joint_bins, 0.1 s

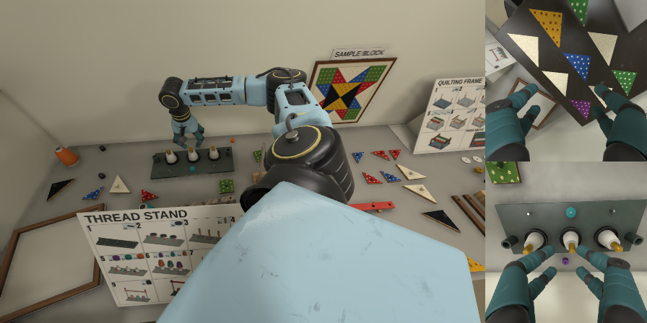R joints 56 70 -65 92 72 -82 -11, 482 -429 114, 6 -10 -99, 85 53 0, 30, tips 18 -23 131, 19 23 131, -19 23 131, -19 -23 131. L joints 120 69 -107 109 -76 98 122, 434 315 313, 0 0 -100, 13 99 0, 80, tips 18 48 131, 19 -48 131, -19 -49 131, -19 48 131. Torso joints 742. Base. Head -64 52. Camera 87 -68 635, 27 -55 -79, -90 -44 0

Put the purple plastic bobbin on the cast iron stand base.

129 125 127 117 124 134 122 68 128 128 128 128 128 128 128 128 128 128 128 128 128 128 128 128 128 128 128 185 128 128 128 128 128 128 128 128 128 128 128 128 128 128 128 128 128 128
